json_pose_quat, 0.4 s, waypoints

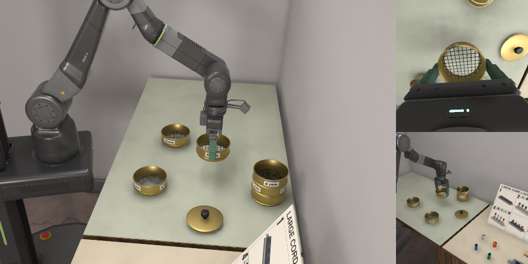R 549 -179 129, 0 0 -100, -29 -96 0, 106. Base. Camera 245 -1250 878, 19 82 -53, 98 -21 3
{"arm": {"position": [0.549, -0.179, 0.129], "rotation": [0.001, 0.989, -0.149, -0.001], "gripper": 0.106}, "base": [0.000, 0.000, 0.000]}

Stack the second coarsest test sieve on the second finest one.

{"arm": {"position": [0.603, -0.220, 0.174], "rotation": [0.001, 0.989, -0.149, -0.002], "gripper": 0.096}}
